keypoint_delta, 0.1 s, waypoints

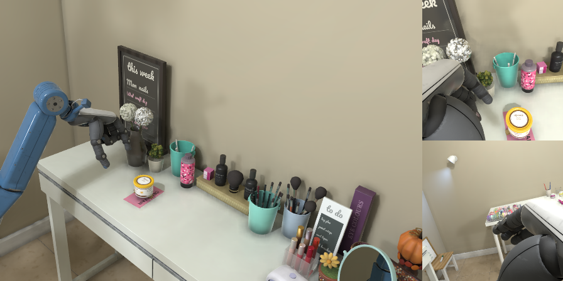R -606 620 435, 79 55 28, 49 -30 -82, 136, tips 21 -15 175, 30 148 177, 6 149 178, -18 150 173, -40 147 146. L -255 702 1152, 41 90 -17, -39 1 -92, 67, tips 21 -6 176, 21 -127 178, 9 -62 105, -14 -57 93, -31 -55 84. Camera 883, 4 48 88, 100 -8 0

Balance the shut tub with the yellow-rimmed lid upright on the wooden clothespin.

R500500500501500500501500500 L498498498494499495499501503t500500500i500500500m500500500r500500500l501500499
